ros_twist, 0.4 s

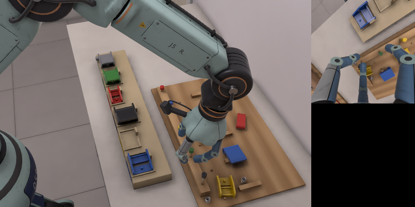R 459 -134 116, -22 3 -97, 85 50 -18, 51, tips 0 -17 147, 57 33 146, -15 8 147. Base. Camera 273 -580 794, 16 67 -73, 97 -23 0

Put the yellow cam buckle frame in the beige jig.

twist: {linear: {x: 0.106, y: -0.037, z: 0.002}, angular: {x: -0.05, y: 0.07, z: 1.18}}
gripper: {position: 0.050}
thumb: {thumb_x: 0.000, thumb_y: 0.000, thumb_z: 0.000}
index: {index_x: 0.000, index_y: 0.000, index_z: 0.000}
middle: {middle_x: 0.000, middle_y: 0.000, middle_z: 0.000}
cmd_vel: {linear: {x: 0.000, y: 0.000}, angular: {z: 0.000}}
